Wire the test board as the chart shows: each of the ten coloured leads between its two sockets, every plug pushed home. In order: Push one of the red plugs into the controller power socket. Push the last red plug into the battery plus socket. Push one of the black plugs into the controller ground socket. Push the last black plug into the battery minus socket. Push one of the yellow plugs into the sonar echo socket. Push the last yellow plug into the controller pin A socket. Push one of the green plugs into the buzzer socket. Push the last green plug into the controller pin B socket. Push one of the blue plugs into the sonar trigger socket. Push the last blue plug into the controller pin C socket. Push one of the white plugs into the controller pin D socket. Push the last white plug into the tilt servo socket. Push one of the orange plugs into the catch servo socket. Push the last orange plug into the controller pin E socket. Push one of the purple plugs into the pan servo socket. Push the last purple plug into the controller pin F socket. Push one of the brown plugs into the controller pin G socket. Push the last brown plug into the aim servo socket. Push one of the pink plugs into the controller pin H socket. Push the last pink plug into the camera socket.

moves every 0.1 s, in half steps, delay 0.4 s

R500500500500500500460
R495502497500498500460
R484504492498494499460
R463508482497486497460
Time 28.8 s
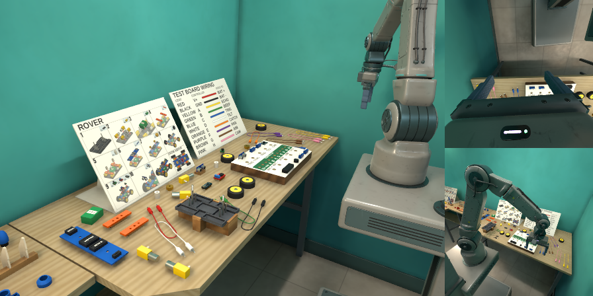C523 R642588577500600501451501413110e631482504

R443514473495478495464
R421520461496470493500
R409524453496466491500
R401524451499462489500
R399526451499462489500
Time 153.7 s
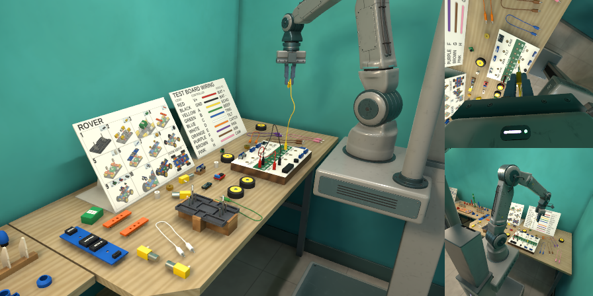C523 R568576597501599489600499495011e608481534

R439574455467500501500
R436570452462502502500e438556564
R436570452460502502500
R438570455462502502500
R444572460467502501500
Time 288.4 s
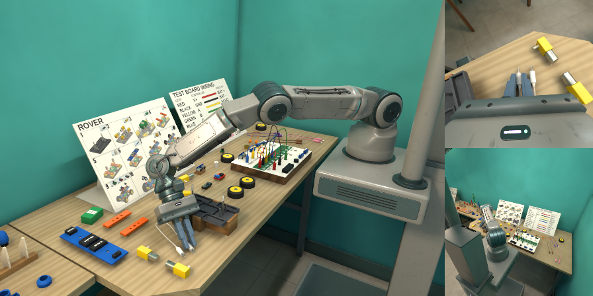C523 R481651438538574444417500444010e534563481

R503418474503512503500
R502404468505516503500
R501398463507518504500
R502392459507518504500
R502390459508520502500
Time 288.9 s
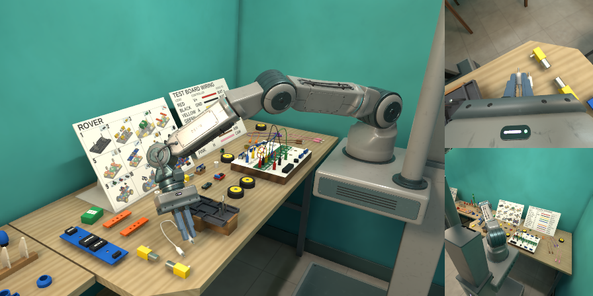C523 R481638434533576444414500449010e537551478

R501388465508520502500
R497388470508522502500
R495388478509522504500
R493386486509520504500
R491388494508520502500
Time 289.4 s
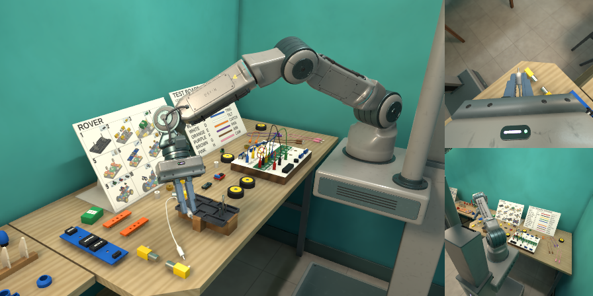C523 R482614426523579444407501463010e546533474

R489392503508522502500
R483400516508522502500
R480404530508520500500
R474414543508520500500
R469422554508522500500
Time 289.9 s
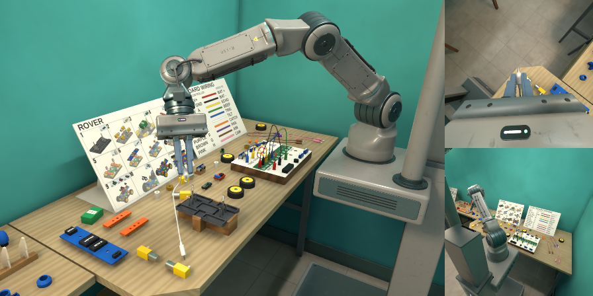C523 R480583422509584447401500483010e558516472

R469430562508522500500
R467436570508520500500
R466446582508520500500
R470456589508522500500
R474466599509522498500
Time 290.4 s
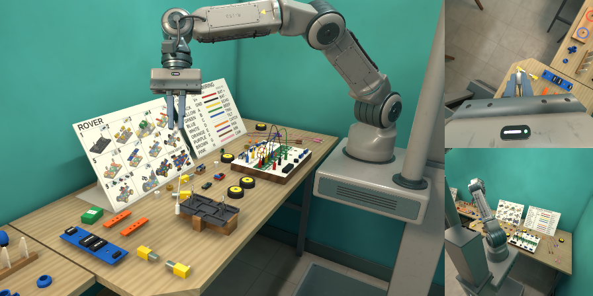C523 R474563431500588452400500500010e560512475

R479474604509520498500
R484482607509520498500
R492486608509522498500
R502488610509522498500
R510492612509520498500
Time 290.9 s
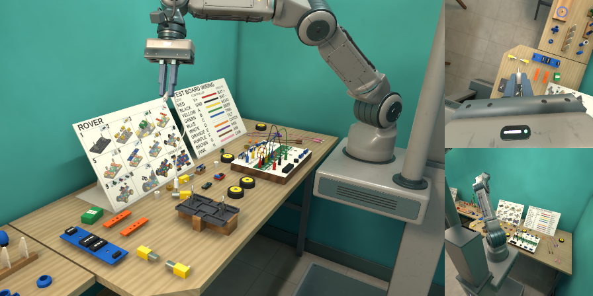C523 R466551456492591460402500520010e557510485

R520496613509520496500
R531500611509522496500
R537502611509522496500e530470512
R541504610507522496500
R544506607507520496500
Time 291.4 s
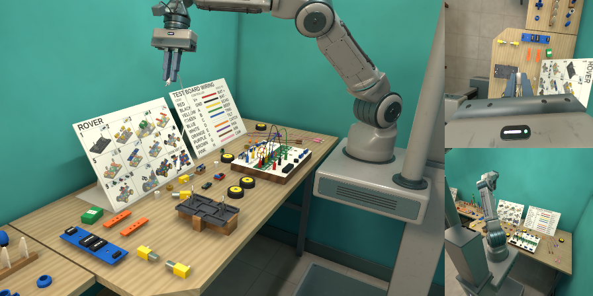C523 R466548481487594468407500536010e560506491

R549506606507520496500
R553504605508520494500
R555506604508522494500
R558506602508522494500
R562506601508522494500
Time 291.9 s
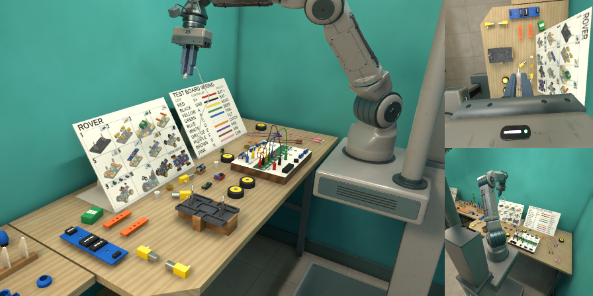C523 R476549509485596476415500553010e567498496

R562506601508522494500
R562508601508522494500
R562506601506520493500e510492517
R562506601506520493500
R563506599506522493500
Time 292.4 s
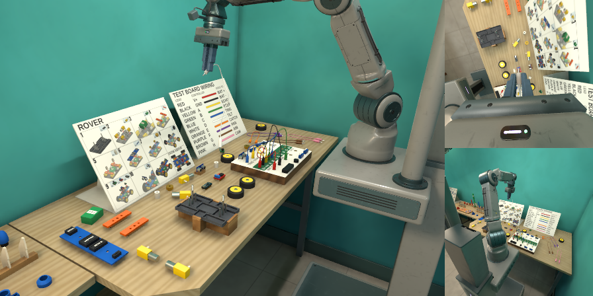C523 R490551536486598485427500568010e575492501

R565508600506522493500
R567508598506522493500
R568508596504520491500
R569508593504520491500
R571508591504520493500
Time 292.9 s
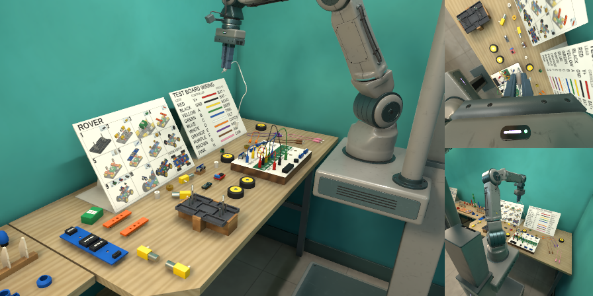C523 R506553561489599493441500581010e578490507

R574510588504522493500e489508526
R576510586504522493500e474518520
R578514581504522491500e470520519
R581516575504520491500e479516525
R587518569502520492500e475518524
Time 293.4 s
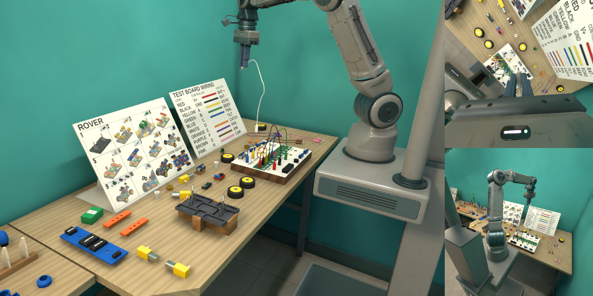C523 R524555585495600498457500590010e577490514

R589520563502520492500e472520526
R587524556503520490500
R588528550503520490500
R588530544502520492500
R583532537502518494500
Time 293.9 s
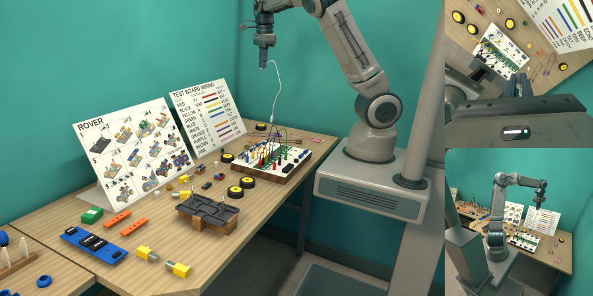C523 R544559605501600500475500597010e571494521

R576530526502516494500
R569530520502514492500
R560528514502512494500e483518516
R551524511501512496500e473526516
R543520509499510496500e477522515
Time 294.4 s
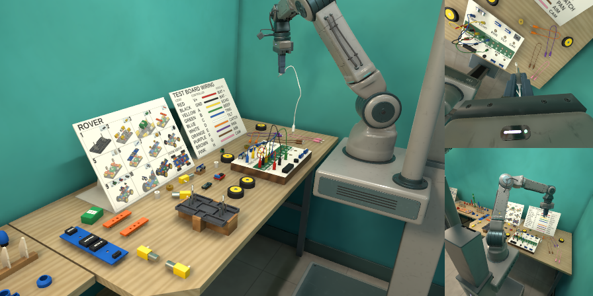C523 R566567617508600501491500600010e568497528

R535516507499506496500e488512513
R524512504501504498500
R516506502501504498500
R508502502
hold
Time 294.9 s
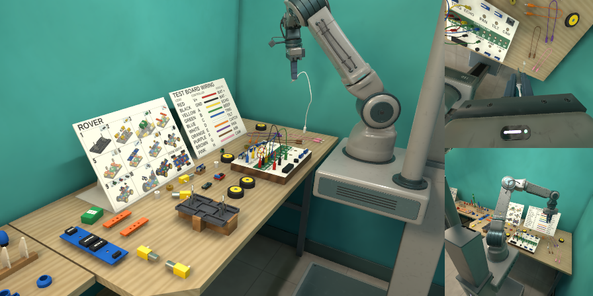C523 R580574620513599500502500600010e564501534

hold
hold
hold
hold
hold
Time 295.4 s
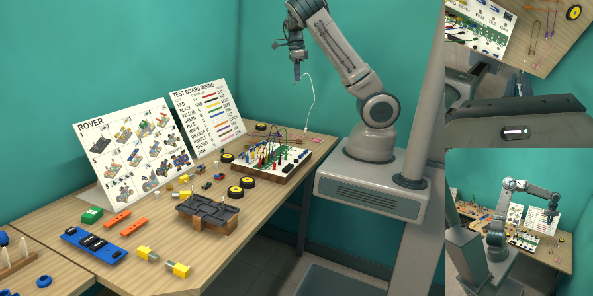C523 R583574621514599500503500600010e564502534

hold
hold
hold
hold
hold
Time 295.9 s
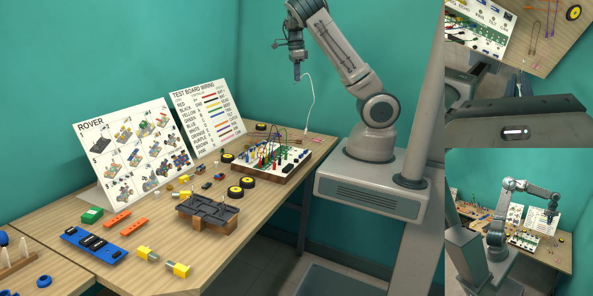C523 R583574621514599500503500600010e564502534

hold
hold
hold
hold
hold
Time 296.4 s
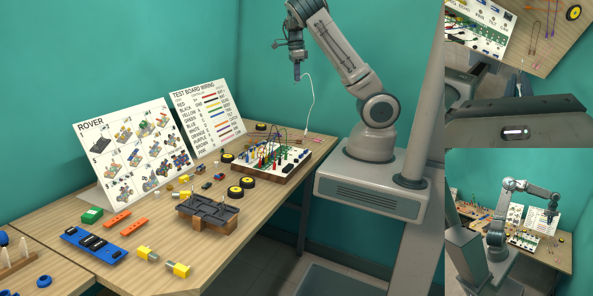C523 R583574621514599500503500600010e564502534

hold
hold
hold
hold
hold
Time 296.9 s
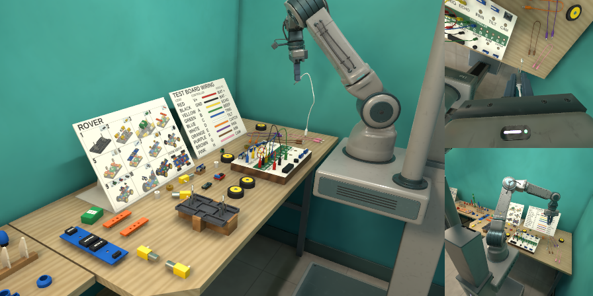C523 R583574621514599500503500600010e564502534

hold
hold
hold
R502502499500502500500
R505506497500504500500
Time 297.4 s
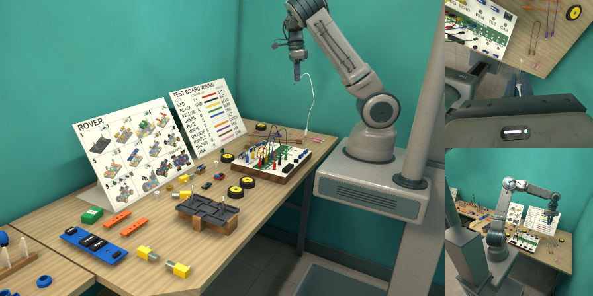C523 R583574621514599500503500600010e564502534

R505510495500506500500
R508514494500508500500
R508522492500512500500
R506530491501514498500
R502536486499516496500
R499540481500516494500
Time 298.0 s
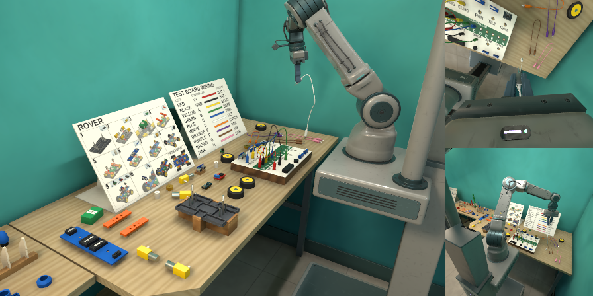C523 R583576620514599499506500600010e564502534

R496546476499518489500
R492552469497518487500
R481558464496516482500
R474562458495514480500
R465562452492510475500e439568473
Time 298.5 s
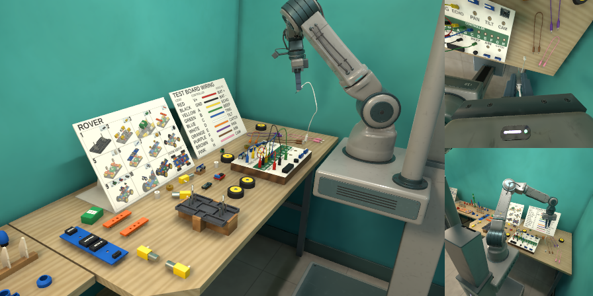C523 R584585617517599497519499598010e560505534

R457560443489508470500
R448556437488504466500
R446554432489502464500
R446552432486500465500
R445550434488500468500
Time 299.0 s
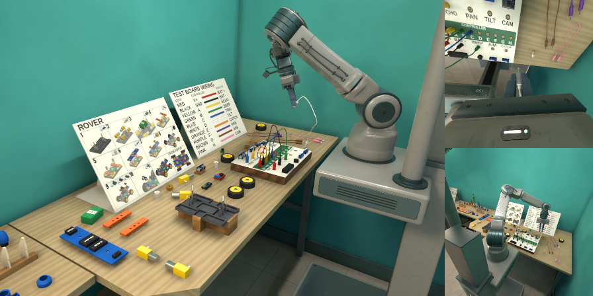C523 R578600606533594490531499595010e548517530

R450552439489500470500e468576465
R457556445491500473500e472576472
R466562458491500479500e477572484
R475564469493502486500
R486564482496502493500
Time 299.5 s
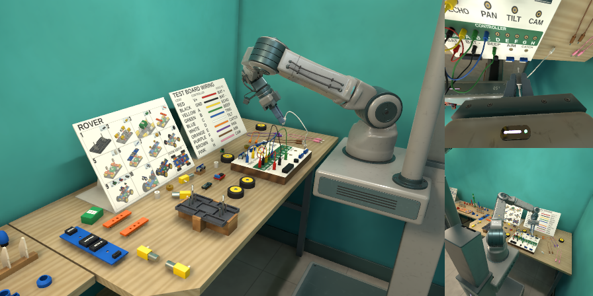C523 R563615588561576480532499595010e534541517

R494560492499500496500
R498548499
R498536499
R500520500
R502512501
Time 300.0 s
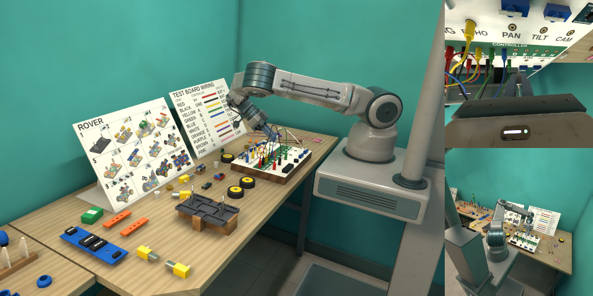C523 R557629580570567476533500595010e530554515

hold
hold
hold
R500502500
R500506500
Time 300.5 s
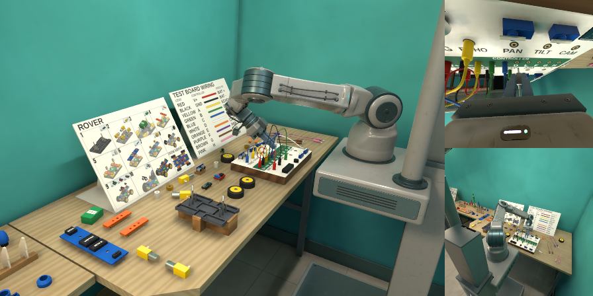C523 R557636580570567476532499595010e529559516

R501510498
R501512498
R501512498
R500512500
R500512500
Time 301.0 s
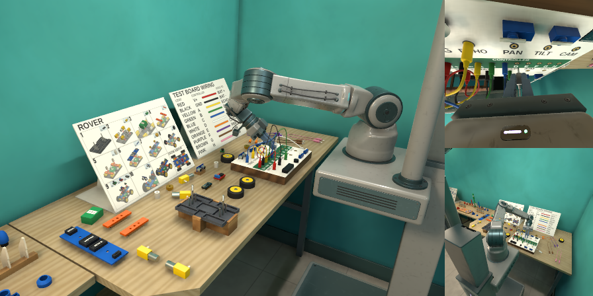C523 R557637580570567476532499595010e529559516

R500512500
R500512500
R502512501
R502510501
hold
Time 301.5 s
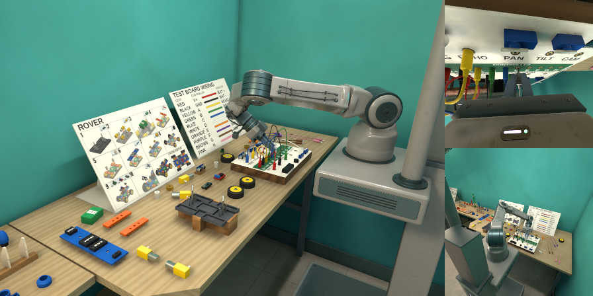C523 R557640580570567476532500595010e529561516

hold
hold
R502506501
R502510501
R502512501
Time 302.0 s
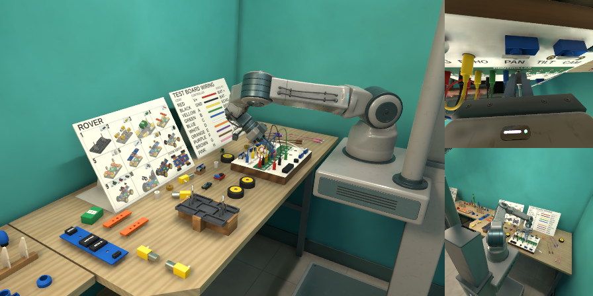C523 R557641580570567476532500595010e529562517

R502514501
R502516501
R502518501
R502514501
hold
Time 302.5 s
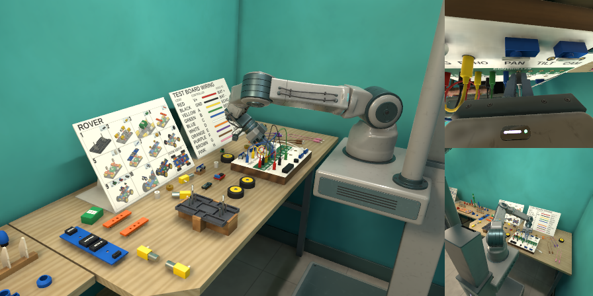C523 R557642580571567476532500595010e529563517

R502512501
R502508501
hold
hold
R502506501501500502510
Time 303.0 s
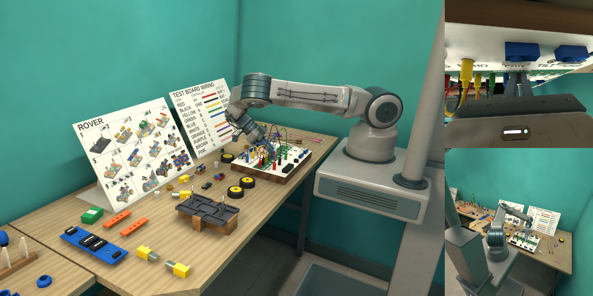C523 R557643580571566476533500595010e529563517

R501504502501500502508
R495496503
R486488505
R475474508
R468460512
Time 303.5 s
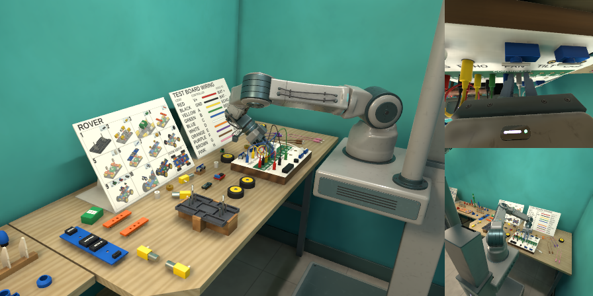C523 R557643580570567476533500595020e529563517

R467452516501504502500
R475452516502510507504
R492456516505518512500
R508460517508522517500
R519462513509528519500e512454516
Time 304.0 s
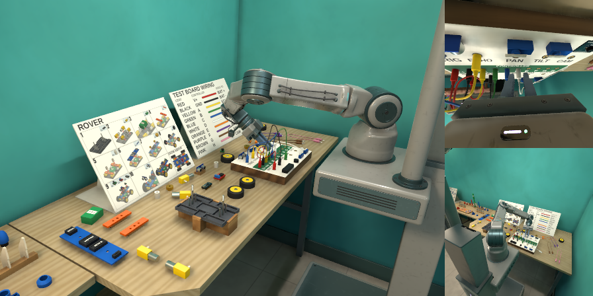C523 R552637582570567476533499595018e529561518

R525462515511532521500e514452516
R527462515513532522500
R528462518515532521500
R529464516516532519500
R528468518516532519500
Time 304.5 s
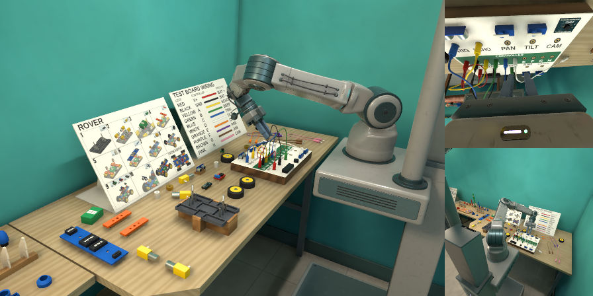C523 R552626586556577469550499587022e531550522

R530474518518532517500
R534480521519532515500
R538490522519530515500
R541496525521530514500e510482509
R543500526522532512500e508488508
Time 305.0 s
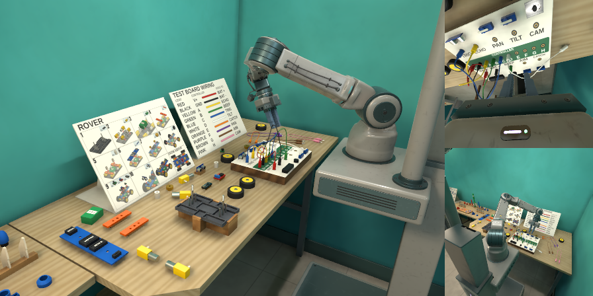C523 R559617590531589468572500569022e536538526

R543500526522532512500e508488510
R543500526522532510500
R543500526525530509500
R539504525525530507500
R537508524525532507500
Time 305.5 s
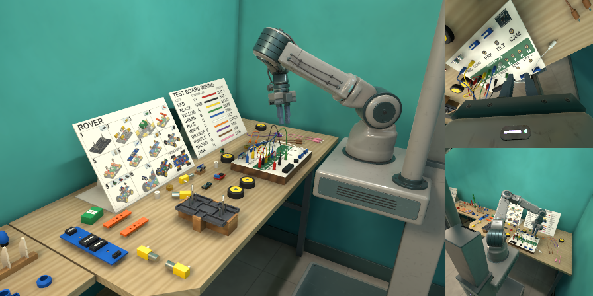C523 R569615596512597478589500546022e539531528

R535518524524532504500
R532526519524532504500e492516500
R527534515524532502500e485526496
R523538514527532501500e482530489
R523542514525530498500e482534491
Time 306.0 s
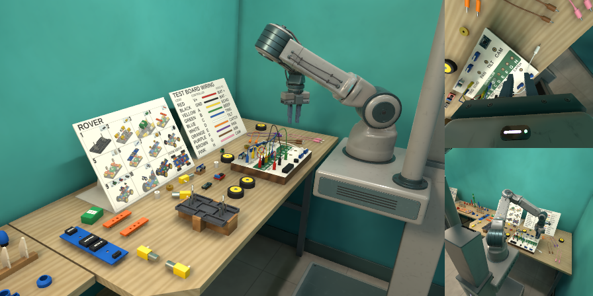C523 R579616603501600498598500520022e541528530

R523542514525532498500e482540491
R523540516526532496500e478546488
R523540514526532495500e477552484
R523542514524530494500e477558484
R523544514522530494500
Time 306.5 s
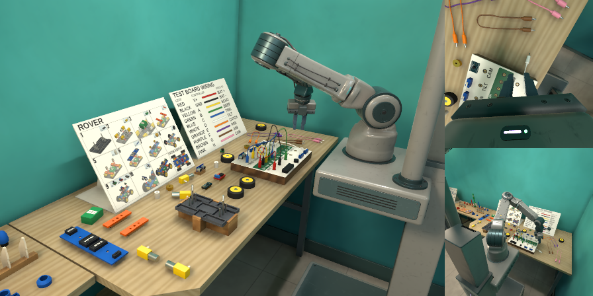C523 R586626607502598519600500492022e538534530

R521546514519526492500
R518550511516520494500
R512550509510512494500e486558498
R506544508505506497500e491550504
R503532505502502499500
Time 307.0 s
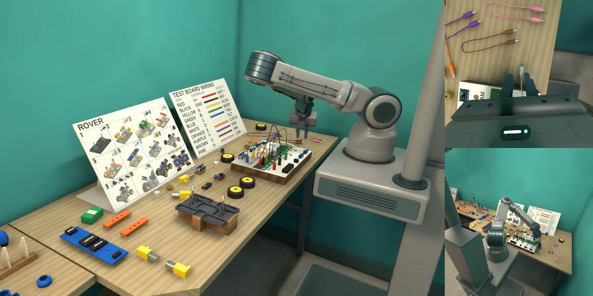C523 R592637611513592537593500465022e533548527

R501520502
hold
R500502500
hold
hold
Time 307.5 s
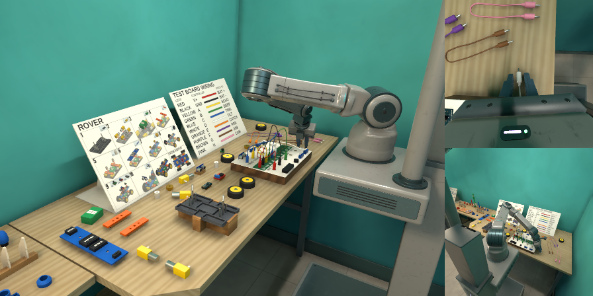C523 R594648613520589541590500457022e530561527

R500502500
R498506499500502500500
R498510499
R498512499
R500512500
R500512500
R500512500
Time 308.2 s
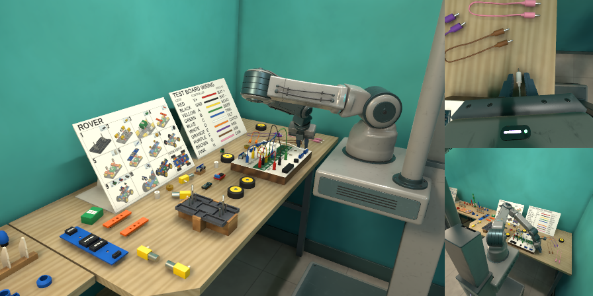C523 R594649613520589541590500456022e530562527

R500512500
R500512500
R500512500
R500500500
hold
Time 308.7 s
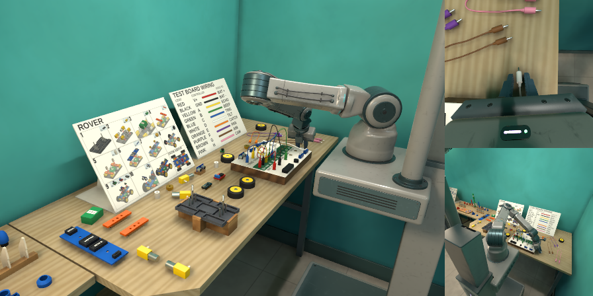C523 R594652613520589541590500456022e530564528

hold
hold
hold
hold
R500500500500500500477
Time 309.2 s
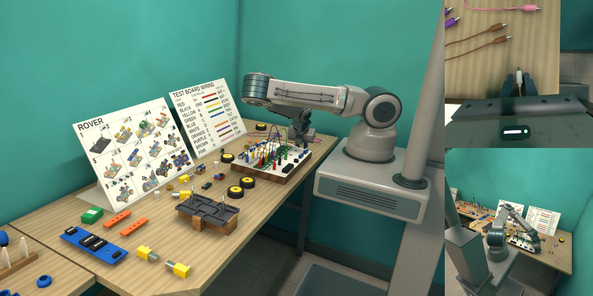C523 R594653613520589541590500456022e530565528

hold
hold
hold
hold
hold
hold
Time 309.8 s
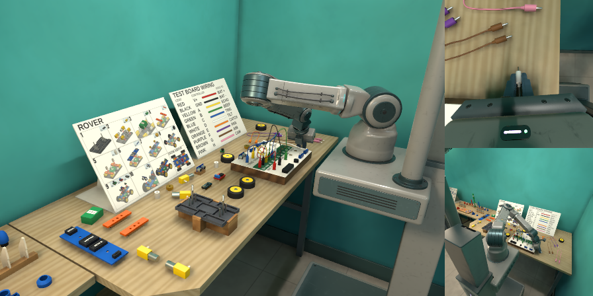C523 R594653613520589541590500456011e530565528

R500492500498500501500
R499480498
R497460497493496504500
R489440493486494507500e514428510
R486422492479492509500e523406514
R478412488474488512500e530398512
R474408487470486513500e536400514
R471408486466486512500e538412514
R466412487464486511500e535428516
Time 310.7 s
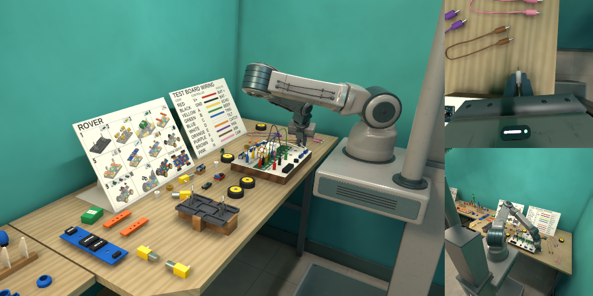C523 R592643612515592535591500459011e532550530

R462416486464484511500e531440514
R457424484464484511500e529452514
R452428485464482509500e527460515
R448432484463482509500e526468519
R446432484463482507500e523472521
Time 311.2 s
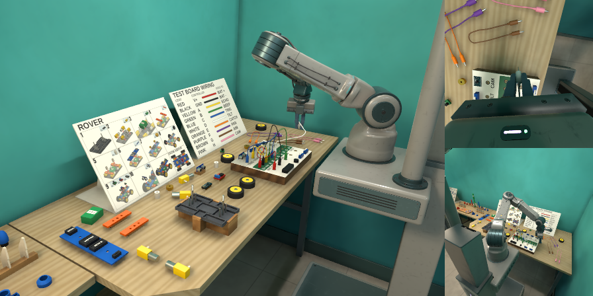C523 R586622609504599513595500469011e539532532

R446442484463484507500e520482526
R443454483464484505500
R439474482464484505500
R437494481464482503500
R439514480467484501500
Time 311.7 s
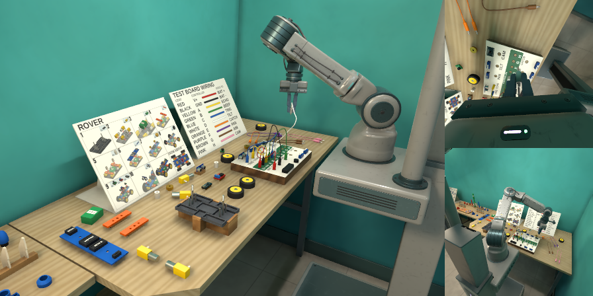C523 R574604605497598482599500484011e546522536

R443532481469486500500
R453552481475490502500e499528535
R465572484483492502500e496530530
R476586488491496502500
R484598490
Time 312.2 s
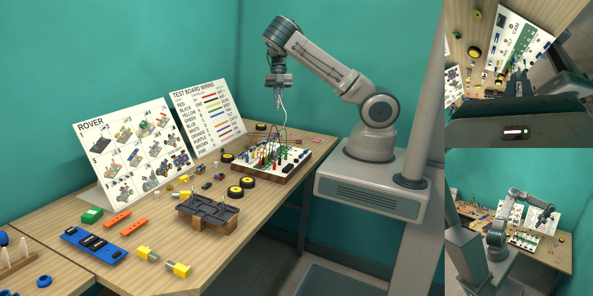C523 R559598600500588453600499499011e548524543

R491598494
R497592495
R499576498
R499558498e488540507
R500538500
